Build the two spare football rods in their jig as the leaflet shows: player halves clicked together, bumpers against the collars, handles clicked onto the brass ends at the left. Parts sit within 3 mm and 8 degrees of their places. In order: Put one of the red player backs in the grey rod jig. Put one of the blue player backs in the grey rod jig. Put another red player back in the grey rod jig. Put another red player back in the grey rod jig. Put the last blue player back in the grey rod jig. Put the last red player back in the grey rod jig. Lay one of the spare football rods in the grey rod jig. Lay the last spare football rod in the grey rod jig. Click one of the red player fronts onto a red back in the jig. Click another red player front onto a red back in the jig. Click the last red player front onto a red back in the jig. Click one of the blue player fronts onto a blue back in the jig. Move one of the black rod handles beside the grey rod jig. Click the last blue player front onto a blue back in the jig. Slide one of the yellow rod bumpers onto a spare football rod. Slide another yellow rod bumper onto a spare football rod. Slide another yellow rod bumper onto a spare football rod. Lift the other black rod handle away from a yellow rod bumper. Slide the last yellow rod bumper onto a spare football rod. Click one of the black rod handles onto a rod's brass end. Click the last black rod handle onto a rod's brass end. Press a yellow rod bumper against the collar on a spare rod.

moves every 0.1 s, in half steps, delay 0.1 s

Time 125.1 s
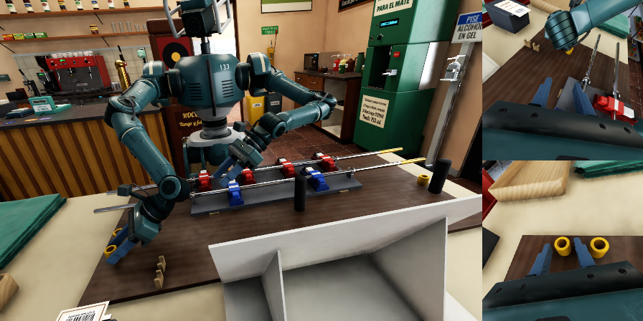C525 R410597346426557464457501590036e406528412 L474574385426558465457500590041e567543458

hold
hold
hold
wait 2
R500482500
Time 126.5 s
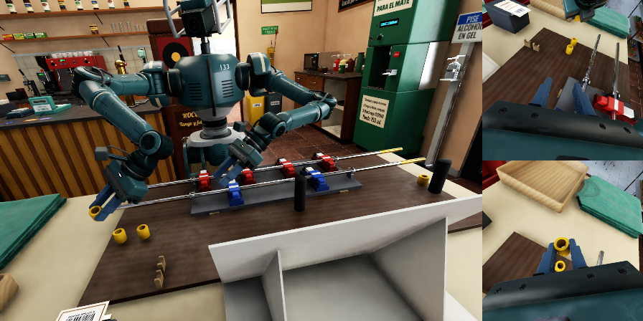C525 R402573358429564469432452556026e386505414 L474574385426558465457500590041e567543458

R460502558564450517500e448472520 L497500499
R461504555561450516500e455472521 L485502495
R463504555561450514500e445486525 L468504488
R463504555562448513500e438500528 L440508476
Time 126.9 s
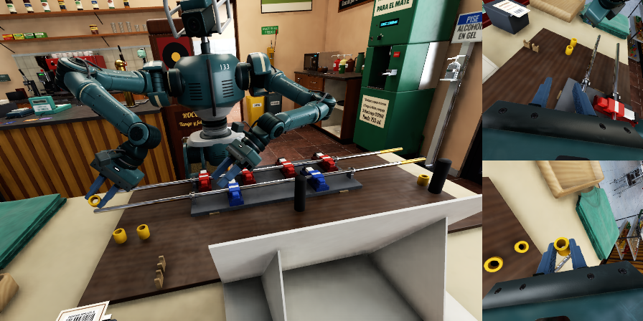C525 R393573370433569473428430499026e374500419 L470574383426558465457500590041e564544456

R464502552560448512500 L413510466
R464502552560446512500 L395514460
R464504552559444510500e441502535 L392514457
R463504555557444509500e439510538 L390516458
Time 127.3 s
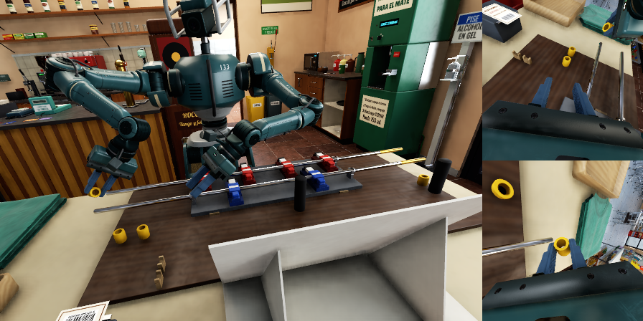C525 R386574381436574479446438443026e362500426 L450577375426558466458499591041e546545445

R460502558557442509500e443510541 L386516457
R460502558556440507500e439514548 L388518458
R459504560555442505500e442516551 L402526462
R454510566555440505500e436526562 L432542472
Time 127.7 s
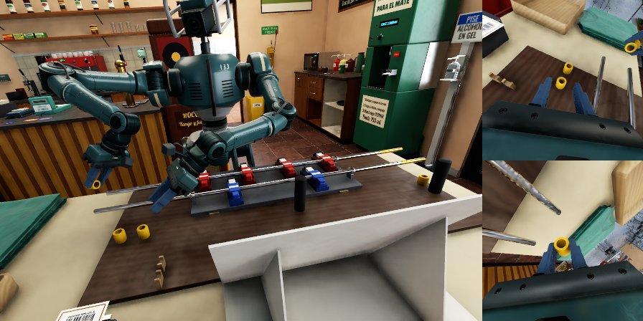C525 R377575394441579484483468407026e349503436 L426581367426558466458500591041e520545438

R456518565551442505500e442534562 L465554485
R467542549539456502500e462540542 L489548493
R481560529526472501500e483536517 L497532499
R492556512513486501500e497528499 L502516499
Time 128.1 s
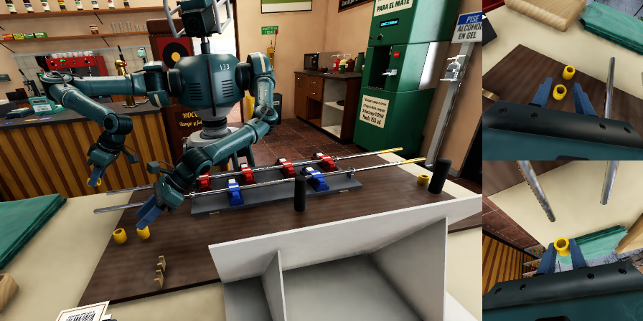C525 R369583404444582488516497401026e340510446 L421590365426558465457500591041e511549440

R497538503e502524495
R500518500
L500500500
hold
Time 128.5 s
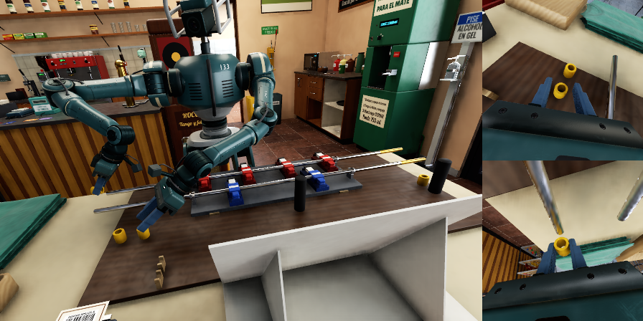C525 R369588405443582489518499402026e340513445 L422591365426558465457500590041e511549440

hold
R504512499 L499510498
R506522498 L499520498
R503522497 L499528498
R504516499 L500530500
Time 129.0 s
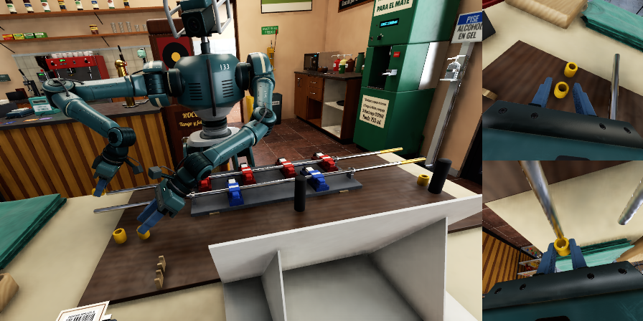C525 R369591404443582489518499402026e341514443 L422594364426558465457500590041e509550441

R505510502 L500524500
R507504502 L500516500498500501460
R511500502
R513498501
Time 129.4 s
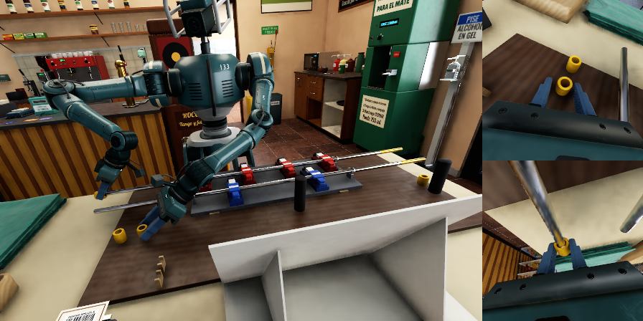C525 R371593405443582489518499402026e343515442 L421598364426557465457500590034e507552442

R514500503
R512500504
R510502503
hold
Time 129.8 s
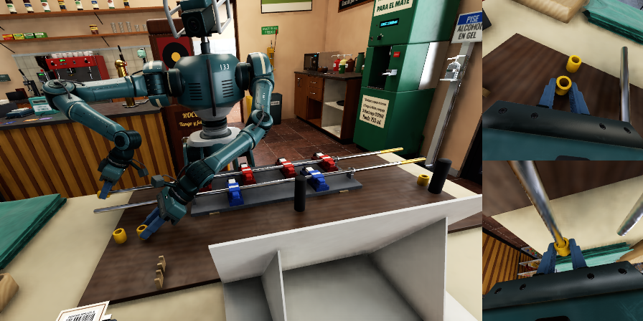C525 R373593405443581488518498402026e344515440 L421598364426557465457500590026e507552442

L500500500
hold
R507502502
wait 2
R496502500 L500482500
R486502497 L500458500
R480500497 L501424497
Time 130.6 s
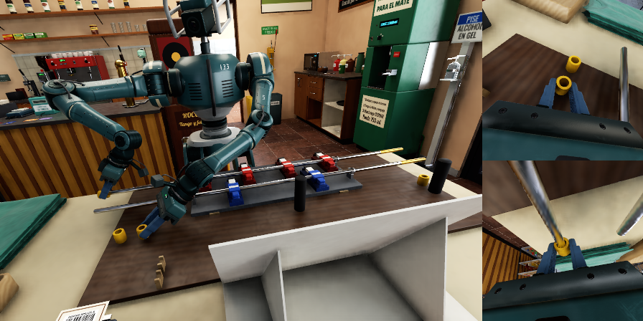C525 R372593405443582489518499402026e343515441 L421596364426557465457500590026e510550441

R484494497 L504398499502500499500
R493486498 L519386506502500495500
R499480498 L544390514502500489500
R502484499 L579426524504502483500
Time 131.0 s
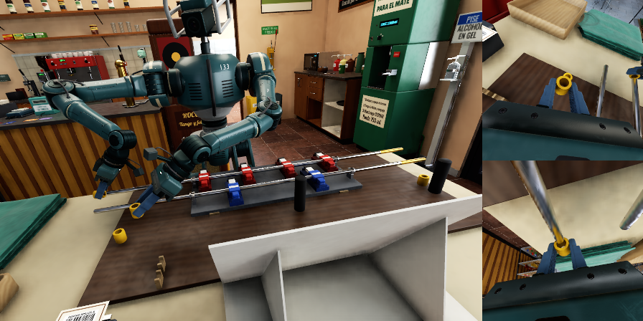C525 R369591404443582489518499402026e341514444 L424574365428560465457501590026e521538436

R500488500 L608462532506502483500
L624490535506502483500
L629502537506502481500
L630506539507502478500
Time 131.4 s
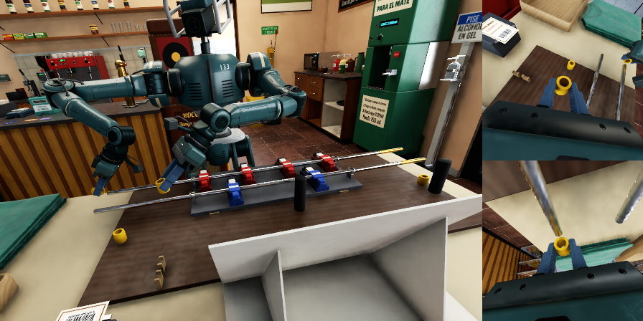C525 R370589404443582489518499402026e341514444 L448567372436570467458504591026e543532439

L630506539506502476500
L632506538508504476500
L632506538508504476500
L632508538508504476500
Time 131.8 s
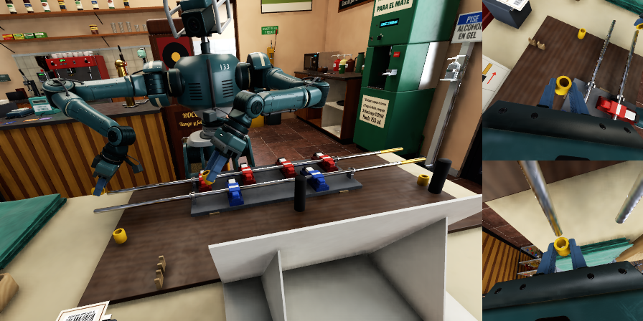C525 R369589404443582489518499402026e341514444 L475567380448581471460507591026e561527448

L632508538507504474500
L632506538509504473500
L634506539509502473500
L634506539509502473500e550474554
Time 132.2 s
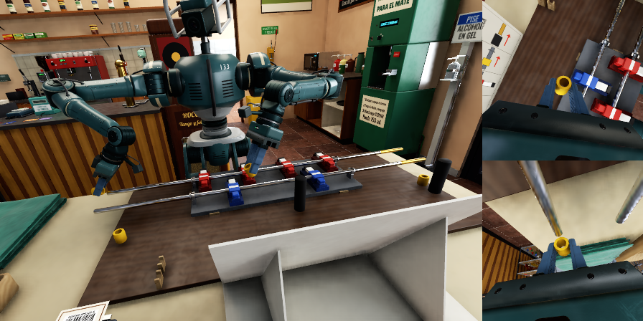C525 R369589404443582489518499402026e341514444 L504568388464590477463510593026e575523459

L632504538509504473500
L634504538511504472500
L634504539511504472500
L634504539511504472500
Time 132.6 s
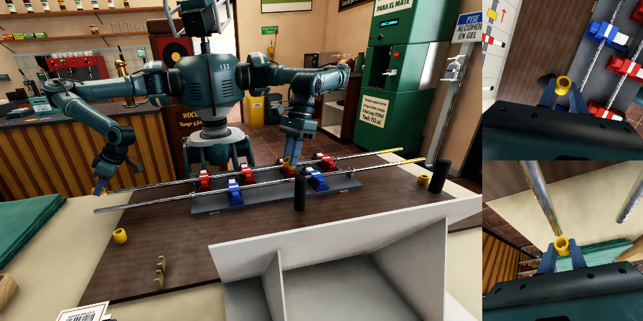C525 R369589404443582489518499402026e341514444 L532569396482597483467510594026e583519471

L632504540509504473500
L632502540509504473500
L632500540511504472500
L634500539511502472500e518488542
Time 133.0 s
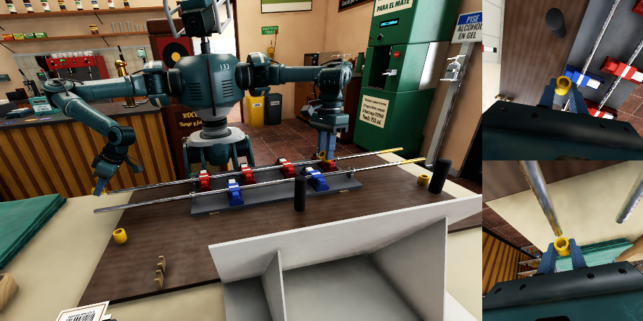C525 R369589404443582489518499402026e341514444 L561569405501599490472510595026e589517482

L632502538509502473500e517490541
L632500538510502475500e510494537
L632500540510504475500e511498534
L632498538510504475500e508498533
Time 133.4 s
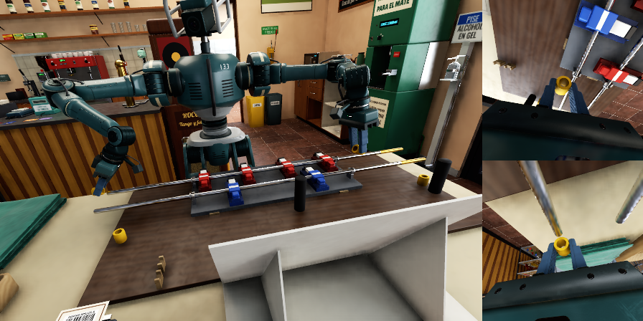C525 R369589404443582489518499402026e341514444 L589570413520598497476508597026e591516490

L632498538510502475500
L630498539509502478500
L630500539509502478500
L627500538509502478500
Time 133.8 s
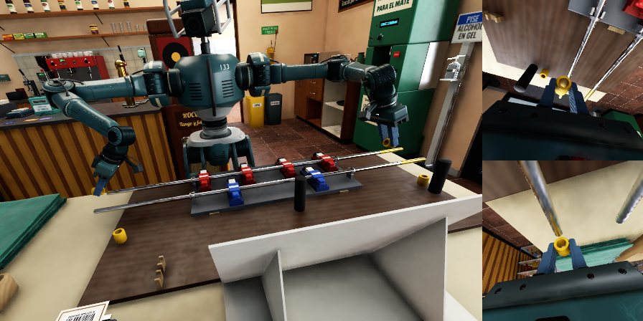C525 R369589404443582489518499402026e341514444 L618569422536593503479505598026e593516495

L629498537508502480500
L629498537508502480500
L625506537508502482500
L610534531506502483500
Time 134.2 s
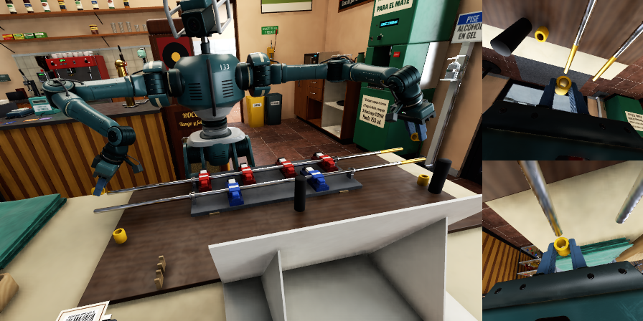C525 R369589404443582489518499402026e341514444 L646569430549587508481502598026e593517495

L588562525505502485500
L552576513
L518580502
L499564496
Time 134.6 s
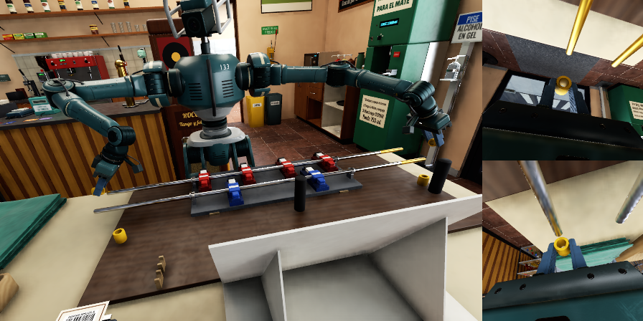C525 R370589404443582489518499402026e341514444 L662582435556582511481500598026e591522490

L497540497
L497518499
hold
hold
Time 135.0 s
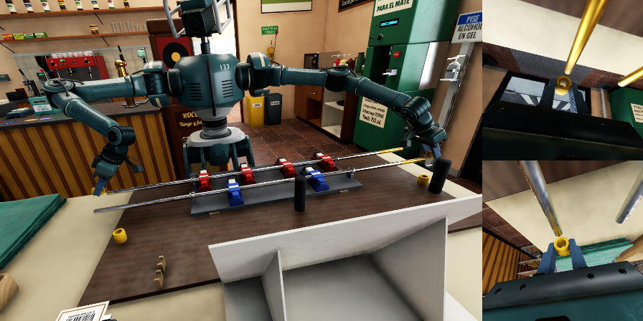C525 R369589404443582489518499402026e341514444 L661590434556582510482500598026e591524489

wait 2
R498508501 L500508500
R499516503 L501516502499500498500e499500498
R501518502 L500518500e497498499
R502516499 L497514499
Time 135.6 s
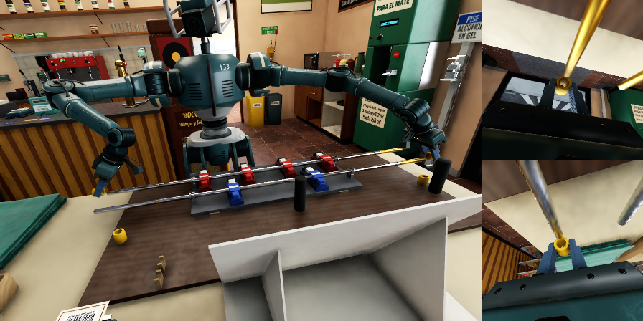C525 R369591405443582489518499402026e341515444 L661592435557582510481501598026e591524489

R504510500 L495508498
R507504502 L493504498
R511500502 L489500500
R514500503 L487500499
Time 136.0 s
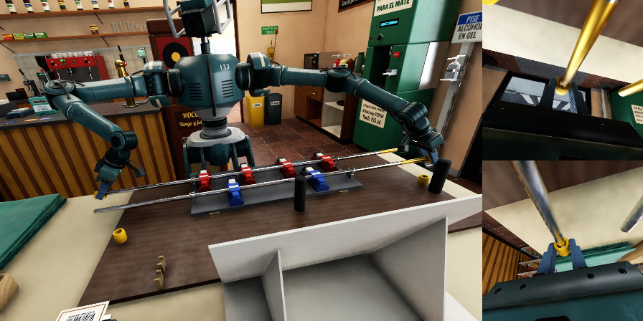C525 R370593405443582489518499402026e342515442 L660593434557582510481501598026e591525489

R514500503 L487500499
R511500502 L489500498
R509500501 L493500498
R507500502499498498500
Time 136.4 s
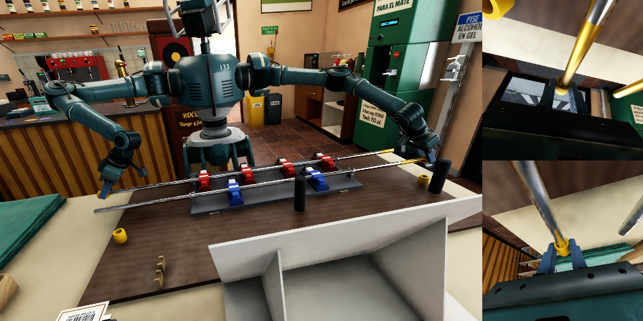C525 R372593405443581488518499402026e343515441 L657593434557582510482501598026e591524490

hold
hold
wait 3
L502502499
hold
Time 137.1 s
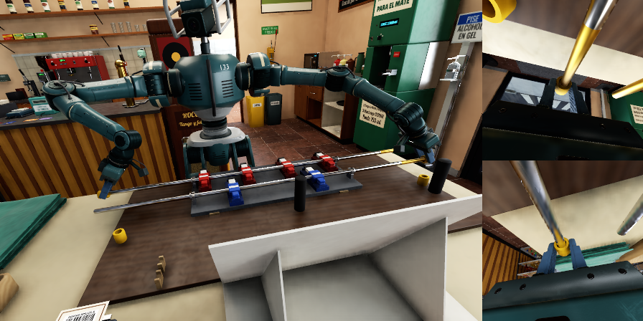C525 R373593405443581488518498402026e343515441 L657593434557582510481501598026e591524490

hold
R496500500 L483502496
R485500499 L463500492
R480500497 L436500488
R484496497 L413500484
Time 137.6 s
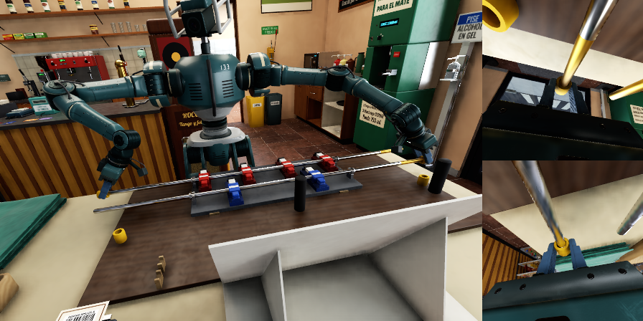C525 R371593405444582488519498402026e341515443 L652593433557582510482501598026e592523493

R493488498 L403500481
R497482499 L401502481
R499482498 L401502481
R500488500 L399500482
